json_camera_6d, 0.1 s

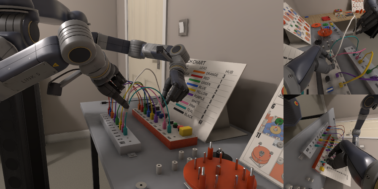R -51 25 609, 62 68 40, -36 -20 91, 0, tips 16 35 124, 16 56 125, 6 45 63, -10 43 56, -22 42 51. L 79 31 777, -51 86 0, -35 -21 91, 0, tips 15 -36 124, 17 -57 126, 6 -45 63, -11 -43 56, -22 -42 51. Base. Camera 316, 0 -98 -22
{"right": {"position": [-0.051, 0.025, 0.609], "rotation": [-0.696, 0.708, -0.116, -0.359, -0.203, 0.911], "gripper": 0.000, "thumb": [0.016, 0.035, 0.124], "index": [0.016, 0.056, 0.125], "middle": [0.006, 0.045, 0.063], "ring": [-0.010, 0.043, 0.056], "little": [-0.022, 0.042, 0.051]}, "left": {"position": [0.079, 0.031, 0.777], "rotation": [-0.785, -0.466, -0.407, -0.350, -0.208, 0.913], "gripper": 0.000, "thumb": [0.015, -0.036, 0.124], "index": [0.017, -0.057, 0.126], "middle": [0.006, -0.045, 0.063], "ring": [-0.011, -0.043, 0.056], "little": [-0.022, -0.042, 0.051]}, "base": [0.000, 0.000, 0.000]}

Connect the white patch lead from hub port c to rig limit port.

{"right": {"position": [-0.043, 0.040, 0.605], "rotation": [-0.657, 0.749, -0.087, -0.354, -0.205, 0.913], "gripper": 0.000, "thumb": [0.018, 0.048, 0.120], "index": [0.019, 0.043, 0.120], "middle": [0.006, 0.045, 0.064], "ring": [-0.011, 0.043, 0.056], "little": [-0.021, 0.041, 0.051]}, "left": {"position": [0.075, 0.057, 0.777], "rotation": [-0.770, -0.490, -0.410, -0.354, -0.206, 0.912], "gripper": 0.000, "thumb": [0.017, -0.050, 0.120], "index": [0.018, -0.043, 0.120], "middle": [0.006, -0.044, 0.063], "ring": [-0.011, -0.043, 0.056], "little": [-0.022, -0.041, 0.051]}, "base": [0.000, 0.000, 0.000]}
